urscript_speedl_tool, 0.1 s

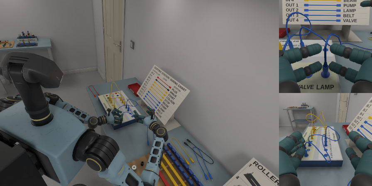R 77 663 718, -49 7 87, 87 0 50, 84, tips 19 -50 131, 19 50 131, -19 50 131, -19 -50 131. L -50 760 779, 87 7 49, 50 0 -87, 11, tips 19 14 109, 19 -13 109, -19 -14 109, -19 14 109. Base. Camera 862, 5 58 81, 100 -9 0

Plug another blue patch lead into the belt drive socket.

speedl(in_tool([0.000, 0.000, 0.000, 0.00, 0.00, 0.00]), a=5) # right
rq_move(62) # right
set_thumb([0.000, 0.000, 0.000]) # right
set_index([0.000, 0.000, 0.000]) # right
set_middle([0.000, 0.000, 0.000]) # right
set_ring([0.000, 0.000, 0.000]) # right
speedl(in_tool([-0.002, -0.003, -0.006, 0.00, 0.00, 0.00]), a=5) # left
rq_move(221) # left
set_thumb([0.000, 0.032, -0.001]) # left
set_index([0.000, -0.019, -0.003]) # left
set_middle([0.000, -0.020, -0.001]) # left
set_ring([0.000, 0.020, 0.001]) # left
set_base([0.000, 0.000, 0.00])
